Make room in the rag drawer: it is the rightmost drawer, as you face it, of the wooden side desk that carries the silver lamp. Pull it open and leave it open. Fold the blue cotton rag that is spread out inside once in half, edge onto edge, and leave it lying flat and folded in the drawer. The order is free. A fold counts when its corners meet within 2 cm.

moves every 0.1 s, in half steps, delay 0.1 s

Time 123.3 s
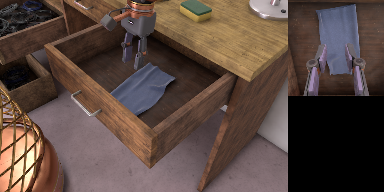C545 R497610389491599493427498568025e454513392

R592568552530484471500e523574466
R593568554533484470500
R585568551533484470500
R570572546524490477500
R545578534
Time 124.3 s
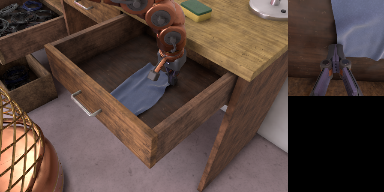C545 R524642406514597520418500558000e463552385

R507504511
R508502514
R508502512
R506502507
hold
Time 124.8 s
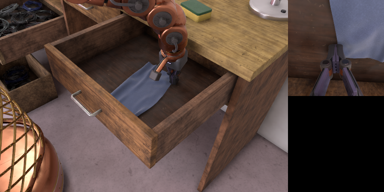C545 R526642408514597520418500558000e464555387

hold
R499494502
R498484499
R497472497
R494468493
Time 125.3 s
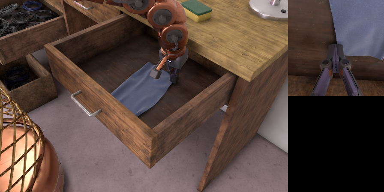C545 R525639408514597520418500558000e464551387

R495480496
Re497500492
hold
hold
R493484495497500501540
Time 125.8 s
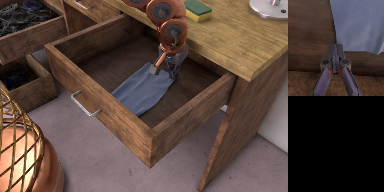C545 R525637408514597520418500558000e463548387

R484466485496502505540
R466444472490504509540e487436495
R448432463486508514540e478414502
R431426455481510516540e478400513
R419428454477512521540e473406522
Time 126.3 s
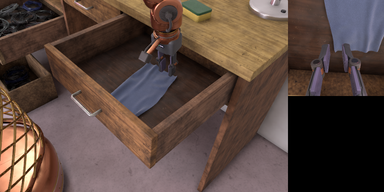C545 R514622400508599509422500562031e459528388

R412426450476512525540e474412524
R412424450473512526540e472420528
R415428453474512524540
R419434454476512525538
R438446466481510521500
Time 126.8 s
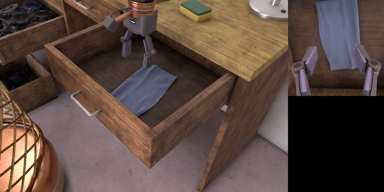C545 R491603387489599488429501571076e450506394

R457464477486506514500
R477482487492502510500
R493494497
hold
hold
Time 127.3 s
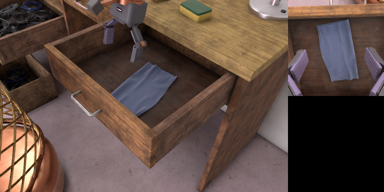C545 R485599383482597482431500573096e449503396

hold
hold
hold
hold
hold
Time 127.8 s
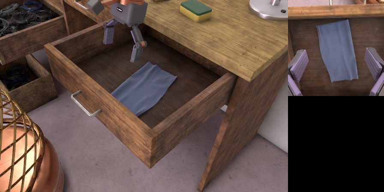C545 R485599383481597482431500573096e449503396

hold
hold
hold
hold
hold
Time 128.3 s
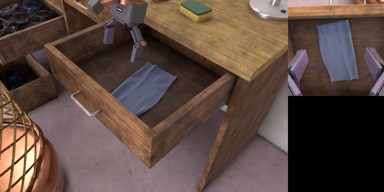C545 R485598383481597482431500573096e449503396

done
